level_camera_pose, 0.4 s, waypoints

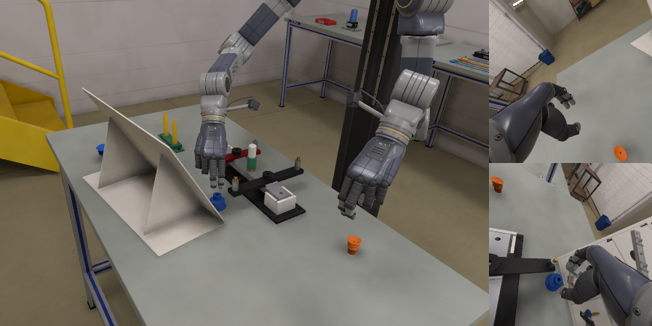R -44 546 870, 0 100 0, 1 0 -100, 42, tips 15 18 125, 23 75 125, 6 75 125, -10 40 66, -21 39 60. L 236 442 624, 0 100 0, 67 0 74, 37, tips 15 -21 124, 24 -73 125, 6 -73 125, -10 -40 66, -21 -39 60. Base. Camera 635, 2 50 87, 100 -5 0
R489636468500600500501500400042t500500500i500500500m500500500r500500500l500500500 L559611406500600500567500574037t500500500i500500500m500500500r500500500l500500500 B500500500

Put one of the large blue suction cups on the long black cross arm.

R489644468500600500502500400042i500499500 Lt501499500i500499500m500501500
